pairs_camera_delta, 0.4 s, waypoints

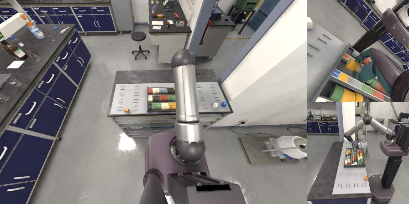R 278 -53 858, 0 51 86, 3 86 -51, 29, tips 15 25 124, 23 69 126, 7 69 125, -10 42 56, -22 42 51. Base. Camera 796, 0 -51 -86

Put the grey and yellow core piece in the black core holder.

position x=+0 y=+8 z=+13 rotation rx=+0.1 ry=+0.2 rz=-0.6 grip=-14 thumb thumb_x=+2 thumb_y=+28 thumb_z=-9 index index_x=-2 index_y=-16 index_z=-4 middle middle_x=-1 middle_y=-14 middle_z=-5 ring ring_x=+0 ring_y=-1 ring_z=+1 little little_x=+0 little_y=+0 little_z=+0 | base forward=+0 left=+0 turn_left=+0.0
